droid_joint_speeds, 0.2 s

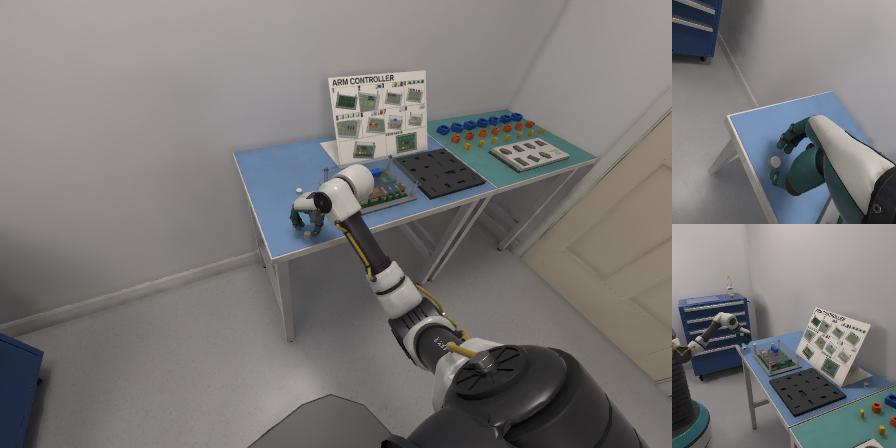R joints 26 26 109 38 -88 -10, 539 -305 37, 0 0 -100, 92 38 0, 31, tips 15 24 124, 24 70 126, 6 70 125, -10 41 66, -21 39 60. Torso joints 221. Base. Head -36 40. Camera 135 -54 574, 51 -45 -73, -58 -81 9

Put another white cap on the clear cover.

[-0.03, -0.03, -0.05, -0.03, 0.06, -0.04, 0.68, 0.000, 0.000, 0.000, 0.000, 0.000, 0.000, 0.000, 0.000, 0.000, 0.000, 0.000, 0.000, 0.000, 0.000, 0.000, 0.000, 0.000, 0.000, 0.00, 0.00, 0.00]
